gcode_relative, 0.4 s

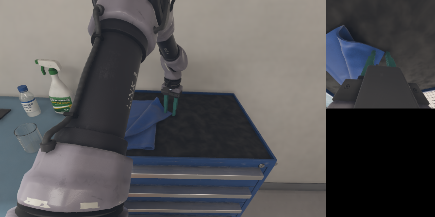R 793 266 975, 0 0 -100, 33 -94 0, 30. Camera 292 -152 1460, 60 55 -58, 70 -71 4

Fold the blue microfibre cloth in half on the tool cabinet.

G91 G1 X-1.4 Y3.0 Z-1.0 A0.1 B0.2 C0.0 S10.2
